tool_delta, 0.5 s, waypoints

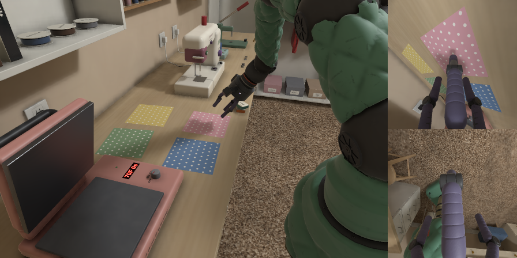R 588 319 867, 0 100 0, 88 0 47, 102. L 108 475 852, -54 83 16, 79 56 -23, 50. Camera 553, 0 56 83, 100 0 0

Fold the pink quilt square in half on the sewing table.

R500500500500500500500 L500508525500500500498
